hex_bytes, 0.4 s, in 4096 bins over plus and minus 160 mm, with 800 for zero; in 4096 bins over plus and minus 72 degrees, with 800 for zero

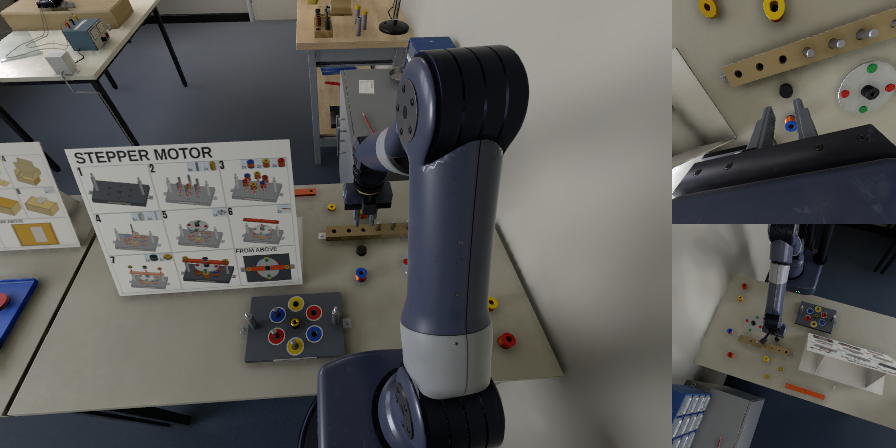R 74 630 486, 0 100 -1, 100 0 7, 28. Base. Head -3 53. Camera 758, 0 80 60, 100 0 0

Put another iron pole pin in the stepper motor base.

A16A7B90A800800800BFC800800800800800
